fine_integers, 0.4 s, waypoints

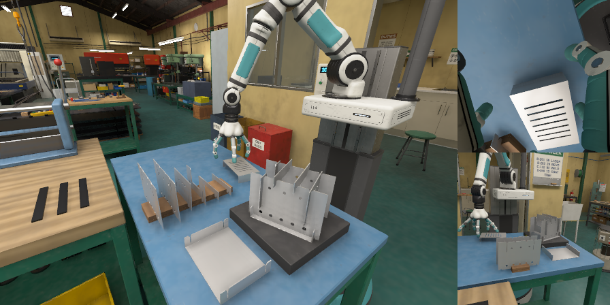R 418 -276 60, 0 -1 -100, -7 100 -1, 158, tips 0 -119 127, 69 -22 147, 42 58 147, -68 93 131, -69 -22 147. Base. Camera 979 422 427, -57 -73 -38, -79 62 0
41805,-27592,6007,1120,-31382,82,15810,0,-11856,12713,6879,-2202,14705,4242,5816,14710,-6808,9305,13057,-6877,-2204,14705,0,0,0

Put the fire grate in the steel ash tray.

42736,-21134,6709,1122,-31379,80,15810,0,-11849,12719,6863,-2270,14715,4220,5790,14714,-6854,9410,12932,-6863,-2270,14715,2,-1,-2
